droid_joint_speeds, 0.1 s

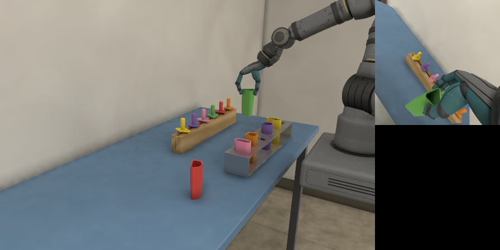R joints 120 21 108 125 -10 27 -17, 442 -77 208, 1 1 -100, 99 13 1, 36, tips 13 11 105, 20 60 106, 5 60 106. Torso joints 587. Base. Camera 7 1024 452, 50 -81 -30, -85 -53 1

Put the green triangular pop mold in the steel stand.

[0.54, 0.47, -0.01, 0.03, -0.27, 0.23, -0.29, 0.60, 0.000, 0.000, 0.000, 0.000, 0.000, 0.000, 0.000, 0.000, 0.000, 0.000, 0.000, 0.000, 0.00]
